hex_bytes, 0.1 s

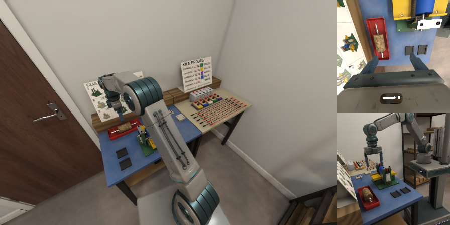R -315 491 539, -1 100 1, 53 1 -85, 90. Base. Camera 1545, 0 66 75, 100 0 0

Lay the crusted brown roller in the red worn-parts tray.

done
